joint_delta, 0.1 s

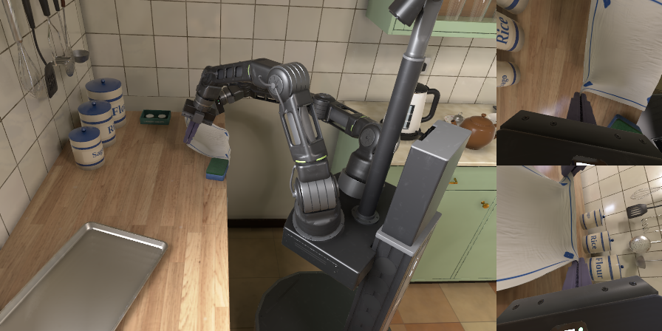R joints 26 85 79 54 -39 43 -153, 769 53 82, 39 87 -31, 13 28 95, 2. L joints -44 35 -41 88 -18 55 -29, 610 196 86, 26 26 -93, -66 -65 -37, 2. Torso joints 526. Camera -315 967 824, 52 -63 -58, -75 -66 5

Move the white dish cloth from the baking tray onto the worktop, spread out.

R440486449437478513544498 L552520522480528488467498
